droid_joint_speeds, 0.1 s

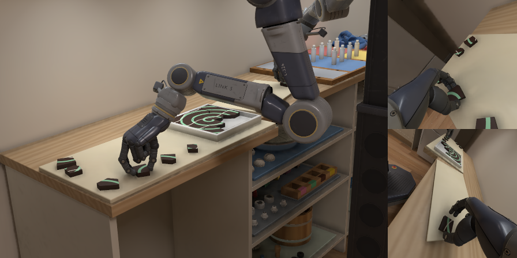R joints 47 69 -9 2 41 -93 -128, 484 -504 44, 1 1 -100, 24 97 1, 48, tips 15 16 125, 23 78 126, 6 78 125, -10 40 66, -21 39 59. L joints 2 -14 16 112 -26 -74 53, 332 386 28, 1 2 -100, -39 -92 -3, 30, tips 15 -24 125, 24 -69 125, 7 -68 125, -10 -42 56, -22 -41 51. Torso joints 695. Base. Camera -543 1140 532, 64 -69 -34, -74 -67 -4

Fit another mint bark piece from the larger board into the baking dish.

[0.00, 0.01, 0.00, -0.03, 0.00, 0.01, -0.01, 0.50, 0.000, 0.000, 0.000, 0.000, 0.000, 0.000, 0.000, 0.000, 0.000, 0.000, 0.000, 0.000, 0.000, 0.000, 0.000, -0.01, 0.02, 0.00, 0.10, 0.01, -0.11, -0.05, 0.84, 0.000, 0.000, 0.000, 0.000, 0.000, 0.000, 0.000, 0.000, 0.000, 0.000, 0.000, 0.000, 0.000, 0.000, 0.000, 0.000, 0.000, 0.000, 0.00]
